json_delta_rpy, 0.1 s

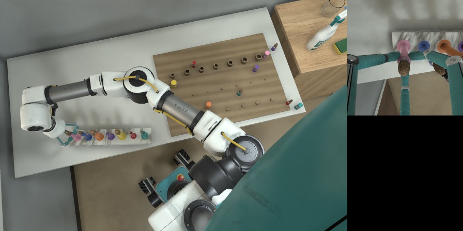R 527 225 122, -1 -1 -100, -92 -40 1, 14, tips 0 -15 198, 11 6 198, -11 6 197. Base. Camera 91 1 1212, 20 -16 -97, -62 -79 0

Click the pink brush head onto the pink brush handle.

{"arm": {"position": {"x": -0.3, "y": -0.4, "z": -1.1}, "grip": 0.15}}
